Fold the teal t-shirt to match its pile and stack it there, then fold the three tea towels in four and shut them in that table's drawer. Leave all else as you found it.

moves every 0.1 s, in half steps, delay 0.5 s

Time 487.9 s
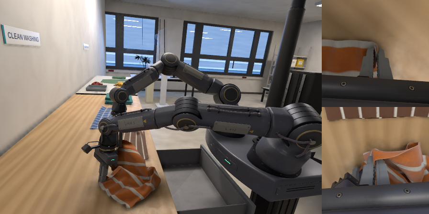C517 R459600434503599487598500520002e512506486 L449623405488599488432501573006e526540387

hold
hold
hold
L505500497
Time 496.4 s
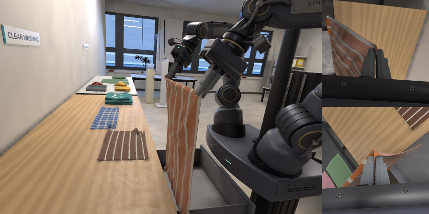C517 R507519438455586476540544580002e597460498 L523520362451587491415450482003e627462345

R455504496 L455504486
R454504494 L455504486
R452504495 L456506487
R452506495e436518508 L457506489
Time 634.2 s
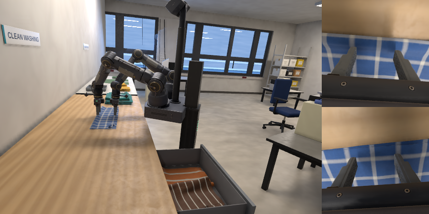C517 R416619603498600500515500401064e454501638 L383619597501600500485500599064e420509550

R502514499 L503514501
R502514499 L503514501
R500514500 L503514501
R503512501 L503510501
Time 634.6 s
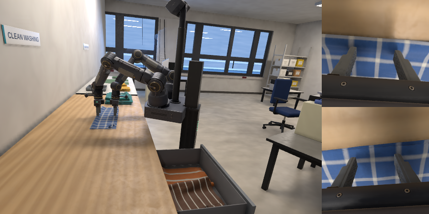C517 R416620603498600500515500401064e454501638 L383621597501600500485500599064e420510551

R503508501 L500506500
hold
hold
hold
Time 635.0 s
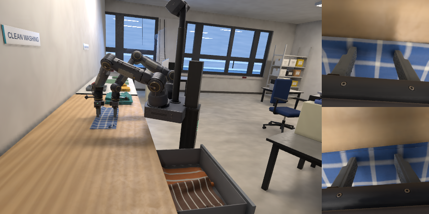C517 R416624603498600500515500401064e453504637 L383624597501600500485500599064e419512551

R503504501500500500495 L503502501500500500495
hold
R503506501 L502502499
hold
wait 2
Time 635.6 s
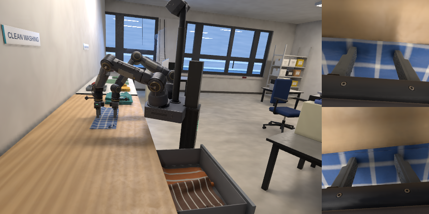C517 R415625603498600500515500401064e452505637 L383625597501600500485500599064e419514552

R503506501500500500495 L502502499498500501496
hold
hold
hold
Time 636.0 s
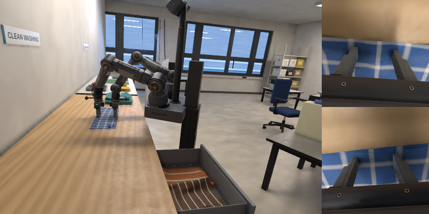C517 R415625602498600500515500401059e452505637 L383625597501600500485500599059e419514552

R503506501500500500495 L503502501500500500495
hold
hold
hold
R503506501500500500495 L502502499500500500495
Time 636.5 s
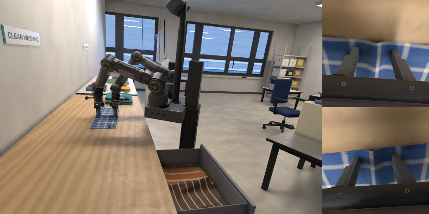C517 R415625602498600500515500401055e452505637 L383625597500600500485500599055e419513552

hold
hold
hold
R503506501500500500495 L503502501500500500495
hold
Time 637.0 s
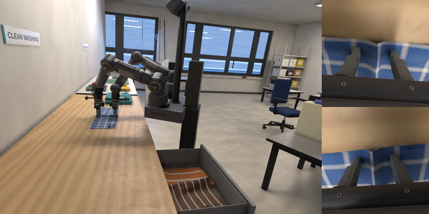C517 R415625602498600500515500401046e452505637 L383625597500600500485500599045e419513552

hold
hold
R504506502500500500495 L502502499500500500496
hold
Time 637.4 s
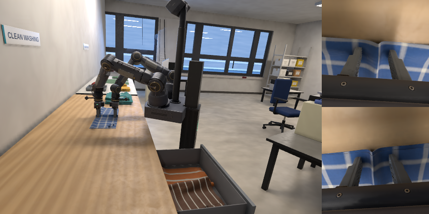C517 R415625602498600500515500401041e452505637 L383625597500600500485500599041e419514552

hold
hold
R504506502500500500495 L503502501500500500495
hold
hold
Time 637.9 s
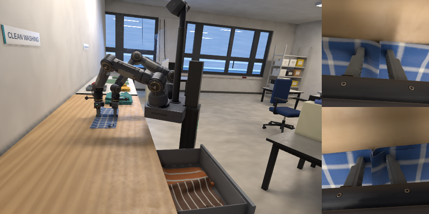C517 R415625602498600500515500401036e452505637 L383625597500600500485500599037e419514552

hold
R503506501500500500495 L503502501500500500495
hold
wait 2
R503506501500500500495 L503502501500500500495
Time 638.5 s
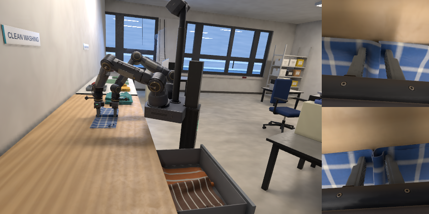C517 R415625602498600500515500401032e452505637 L383625597500600500485500599032e419514552

hold
hold
hold
R504506502500500500494 L502502499500500500495
hold
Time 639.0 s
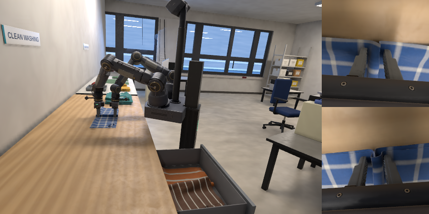C517 R415625602498600500515500401028e452505637 L383625597500600500485500599027e419514552

hold
hold
R503506501500500500495 L503502501498500501495
hold
L503502501500500500500
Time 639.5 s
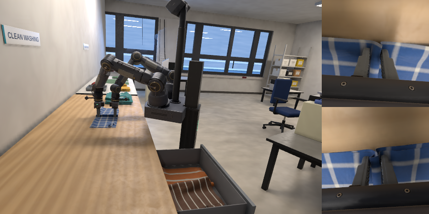C517 R415625602498600500515500401018e452505637 L383625597500600500485500599018e419514552

hold
R503506501500500500495 L502502499500500500495
hold
hold
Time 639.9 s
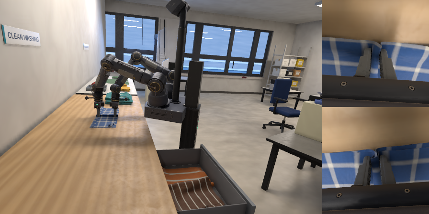C517 R415625603498600500515500401015e452505637 L383625597500600500485500599014e419513552

hold
R504506500500500500493 L504502500500500500494
hold
R504506500
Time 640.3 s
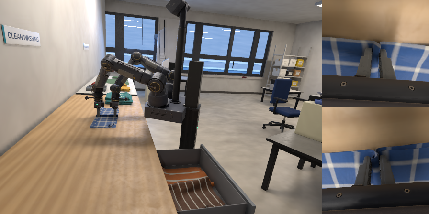C517 R415625603499600500515500401014e452505637 L383625597500600500485500599013e419513552

hold
R504506500498500501494 L502502499500500500495
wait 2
R504504500
L502500499
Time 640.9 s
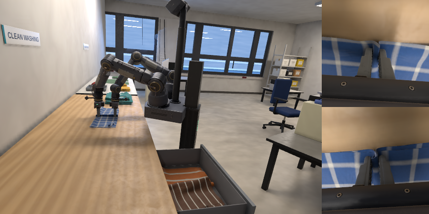C517 R415625603498600500515500401012e452505637 L383625597500600500485500599011e419513552

R504502500
R504500500 L504498500
L504496500
R504498500
L502496499
hold
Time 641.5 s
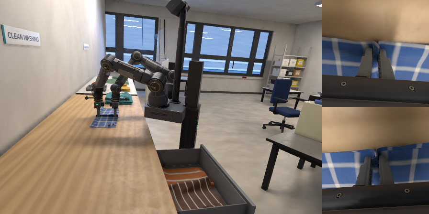C517 R415625603498600500515500401011e452505637 L383625597500600500485500599010e419513552

R503500501500500500490
hold
hold
hold
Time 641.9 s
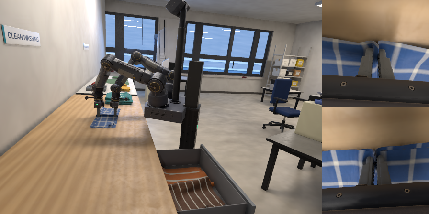C517 R415625602498600499515500401005e452505637 L383625597500600500485500599010e419513552

hold
hold
R503490501 L501492502
R503482501 L501484502
R503474501 L501474502
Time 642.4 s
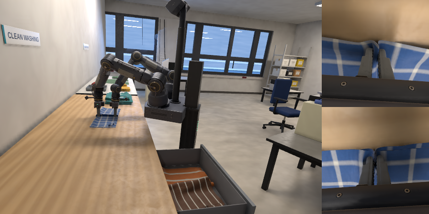C517 R416625602498600499515500401004e452505637 L383624597500600500485500599009e419513551

R504472500 L503468501
R503466501 L503466501
R503466501 L503466501
R503468501e508486516 L501468502
R503468501499500498500 L501466502502500499500
R502468503 L503466501
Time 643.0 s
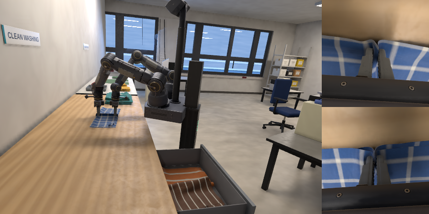C517 R416622603498600499515500401004e453503637 L383622597500600500485500599009e420511551

R504470502 L502468499501500502500
R506476501498500501500 L504476500501500502500
R504482500 L504484500
L503490501
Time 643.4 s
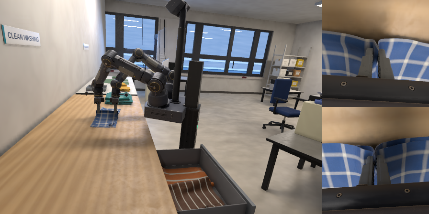C517 R416615602498600499516500401004e455498639 L383615597500600500485500599009e421507550

hold
hold
hold
R503486501 L502486499
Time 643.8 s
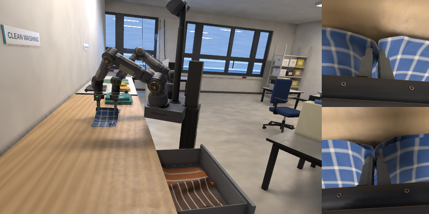C517 R416609603498600498516498401004e458495642 L383609597500600502485498599009e423502547

R503470501499500498500 L502470499503500501500
R506454501497500499500 L503454501
R506446501497498499500 L502446499503498501500
R506442501497498499500 L504442500503498501500
R507440500496498498500 L504438500506498501500
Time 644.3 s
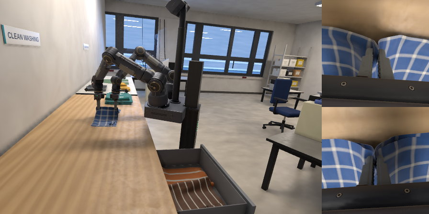C517 R416608603498600498516498401004e458494642 L383608597500600502485498599009e423502548

R507442500494498499500 L506438501
R507440500 L507438500503498501500
R508440502496500498500 L506440501504498500500
R507436500494500499500 L506436498506498501500
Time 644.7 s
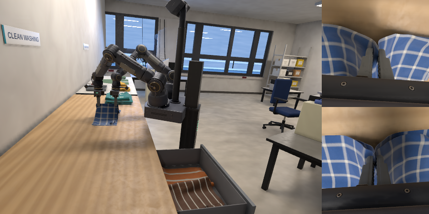C517 R416600603498600497516497401004e461490645 L384600597499600503485497599009e426498545

R508436502494498499500 L506436498506498501500
R511434502494498499500 L509434499
R512436500494498499500 L509438499506500501500
R511438498 L510440496506498501500
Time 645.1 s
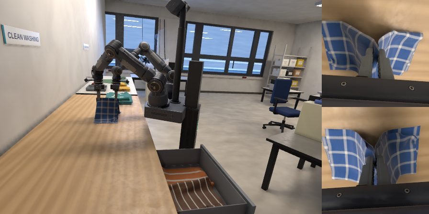C517 R417587603499600493517494402004e467483650 L385586597499600506483493598009e431489540

R512448497496498498500 L513448494506498501500
R515454493494498499500 L516454492
R521464484 L524462482503500501500
R531468471497500499500 L533466470503500501500
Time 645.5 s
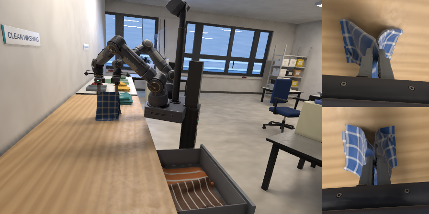C517 R418575603500599490518490402004e472479653 L386575597498600510482490598009e435485538

R538476459497500499500 L541476460503500501500
R543482456 L545484455
R541492457e506494491 L543492456
R540496458e502494489 L541496457
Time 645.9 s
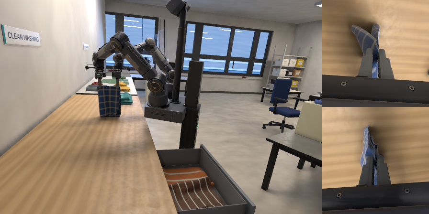C517 R420564602501599486519487403004e477475655 L388564596497599513482487597009e440480534

R540496458e504494483 L538498459
R539496456 L537498457502498499500
R538498455497498499500 L538498455
R538498455 L538498455
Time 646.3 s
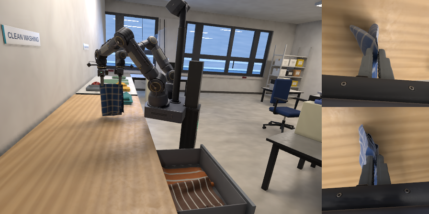C517 R427559595501599485519485403004e481472653 L395559589497599515482485597009e448474527

R538500455 L538498455
R536498453 L538496452
R534500452 L535496451
R534500450 L534498450
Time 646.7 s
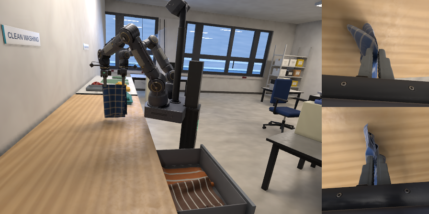C517 R435558586501599485519485403004e482470650 L403559580497599516481484597009e457470521

R534500450500498500500 L533500451
R533498451 L531502452
R526498459 L525500461
R519500474 L516498473
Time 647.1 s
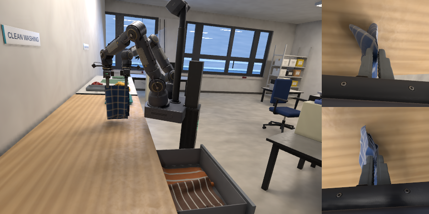C517 R442558576501599484519484403004e483469645 L410558570497599516481484597009e467466516

R511500488 L509498487
hold
L502498503498498501500
hold
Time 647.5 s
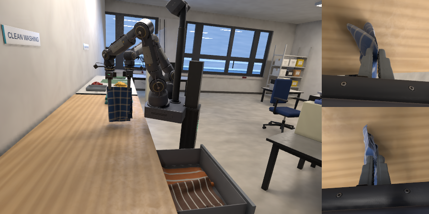C517 R449558566502599484520484403004e483469638 L417559559497599516481484597009e477463514

hold
L503498501
hold
hold
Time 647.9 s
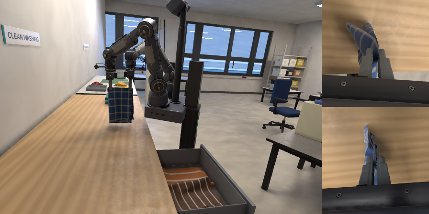C517 R451559562502599484520484403004e483469635 L419559556497599516481484597009e481462514

hold
hold
hold
hold
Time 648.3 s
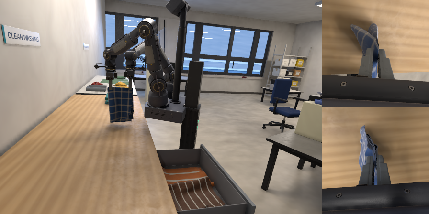C517 R451559562502599484520484403004e483469635 L419559556496599515480484597009e481462514

hold
hold
hold
hold
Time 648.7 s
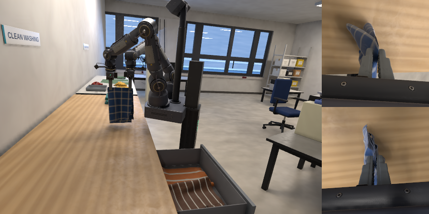C517 R451559562502599484520484403004e483469635 L419559556496599515480484597009e481462514

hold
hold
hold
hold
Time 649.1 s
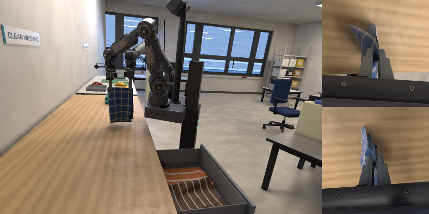C517 R451559562502599484520484403004e483469635 L419559556497599515480484597009e481462514

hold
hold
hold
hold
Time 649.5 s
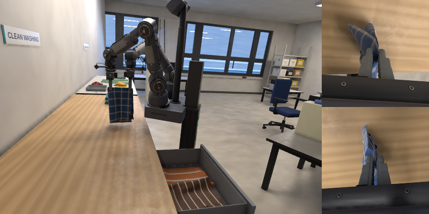C517 R451559562502599484520484403004e483469635 L419559556497599515480484597009e481462514

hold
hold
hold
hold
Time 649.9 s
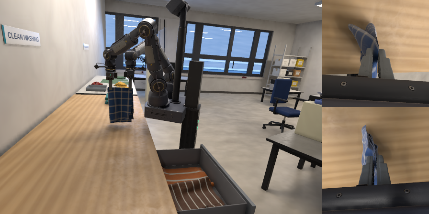C517 R451559562502599484520484403004e483469635 L419559556497599515480484597009e481462514

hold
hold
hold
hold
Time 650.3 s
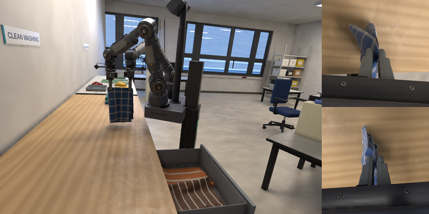C517 R451559562502599484520484403004e483469635 L419559556496599515480484597009e481462514

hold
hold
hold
B495500500
